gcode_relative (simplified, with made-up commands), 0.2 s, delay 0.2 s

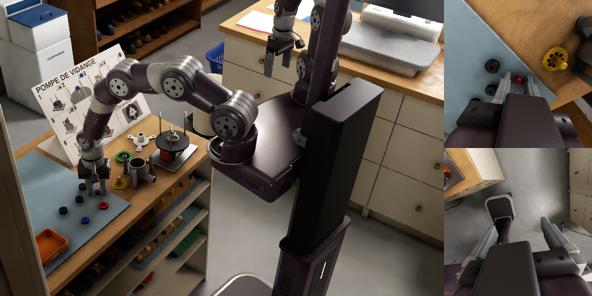R 278 -306 310, 0 0 -100, 0 -100 0, 94. L 470 352 21, 0 0 -100, -70 -71 0, 32. Base. Camera -576 998 1159, 50 -61 -62, -74 -67 6

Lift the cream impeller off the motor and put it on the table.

T2 G91 G1 X0.1 Y-1.1 Z-0.1
